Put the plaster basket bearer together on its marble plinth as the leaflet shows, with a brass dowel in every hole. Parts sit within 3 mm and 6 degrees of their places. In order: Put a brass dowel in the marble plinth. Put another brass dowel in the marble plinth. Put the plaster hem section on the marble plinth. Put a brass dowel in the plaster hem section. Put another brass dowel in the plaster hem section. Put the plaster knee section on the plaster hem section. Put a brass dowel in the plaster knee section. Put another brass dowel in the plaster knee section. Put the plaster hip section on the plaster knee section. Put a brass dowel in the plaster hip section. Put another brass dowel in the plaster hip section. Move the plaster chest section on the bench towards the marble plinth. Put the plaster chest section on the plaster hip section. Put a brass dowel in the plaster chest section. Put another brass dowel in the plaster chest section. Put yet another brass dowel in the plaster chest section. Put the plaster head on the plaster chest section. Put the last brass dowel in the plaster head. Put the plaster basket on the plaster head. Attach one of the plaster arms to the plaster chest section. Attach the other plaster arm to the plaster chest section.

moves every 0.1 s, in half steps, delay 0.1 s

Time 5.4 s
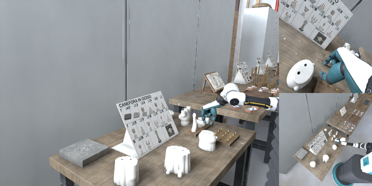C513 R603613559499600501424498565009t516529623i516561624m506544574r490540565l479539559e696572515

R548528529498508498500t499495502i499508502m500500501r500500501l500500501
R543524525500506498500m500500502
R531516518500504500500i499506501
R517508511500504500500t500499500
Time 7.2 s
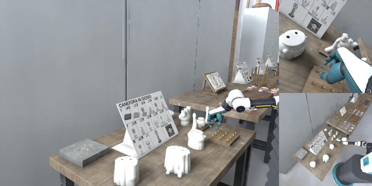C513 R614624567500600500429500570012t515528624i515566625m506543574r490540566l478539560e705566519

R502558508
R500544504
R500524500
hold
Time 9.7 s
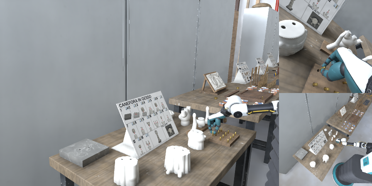C513 R614630570500600500429500571000t515537624i517555625m506544567r491540559l479540554e702569517

R454396535500518498500
R452386537502520498500
R456382535500520500500t502508498m500501498r499501499l500501499
R458380534500520500500
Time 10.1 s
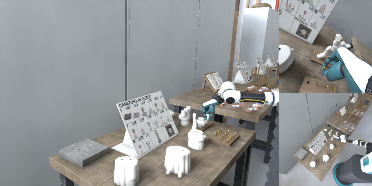C513 R605611577501600500438501579000t515537624i517555625m506544564r491541558l479540552e695565526

R462380532500520500500
R466386530500520500500r500501499l500501499
R472398526502518500500
R481418517502514500500
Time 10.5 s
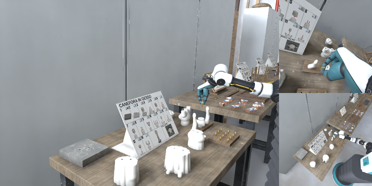C513 R597587584500600500450501587000t515537624i517556625m506545563r490542557l478542552e682560533

R489444509500508500500
R496472504
hold
hold
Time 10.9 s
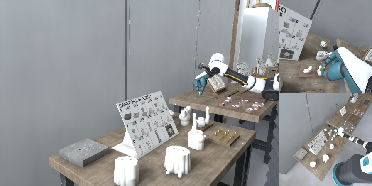C513 R595575587500600500456501590000t515537624i517556625m506545563r490542556l478542551e674558535

hold
B502501503
B507505510
B514511520
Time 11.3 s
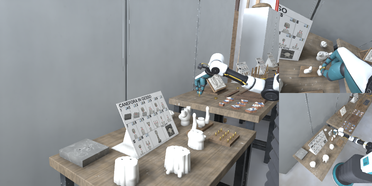C513 R593575586500600500455500589000t515537624i517556625m506545563r490542556l478542551e673558535

B521518531
Rt503509497r500501500 B527524541
B533529551
R494496496 B538533558
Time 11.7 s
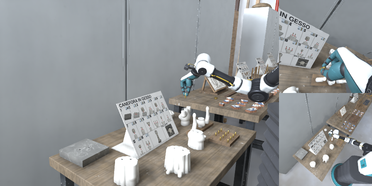C513 R565575573500600500446500584000t515537624i517556625m506545563r490543556l478542551e653559531

B542536563
B545539568
B545541571
B546542572
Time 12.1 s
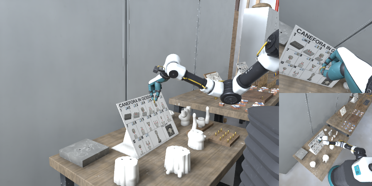C513 R516575540500600500431501572000t516538624i517556625m506545563r490543556l478542551e613559517

B545540569
B544539567
B540535562
R506496500500500502500 B536532556
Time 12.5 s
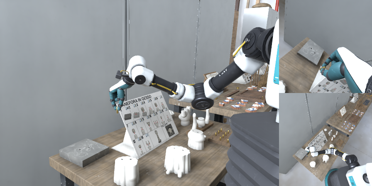C513 R473575494501600500417501556000t516538624i517556625m506545563r490543556l478542551e572559492

B531527548
B526522540
B520516530
B513510519
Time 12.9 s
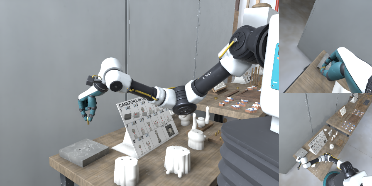C513 R450575460500600500410500544000t516538624i517556625m506545563r490543556l478542551e547558471

B505504508
hold
hold
hold
